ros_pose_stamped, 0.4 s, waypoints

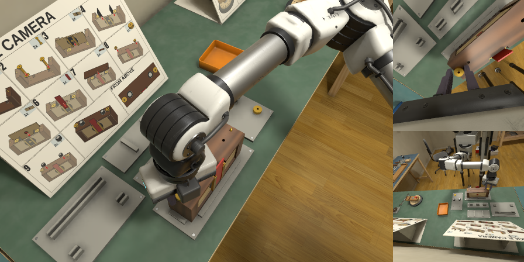R 559 320 102, 0 0 -100, -14 -99 0, 28. Camera 381 416 636, 43 -31 -85, -58 -81 1
pose: {position: {x: 0.5585, y: 0.3195, z: 0.1020}, orientation: {x: -0.998, y: 0.070, z: 0.000, w: 0.001}}
gripper: {position: 0.0278}

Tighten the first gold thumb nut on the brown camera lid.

pose: {position: {x: 0.5589, y: 0.3194, z: 0.1014}, orientation: {x: -0.935, y: -0.354, z: 0.001, w: 0.000}}
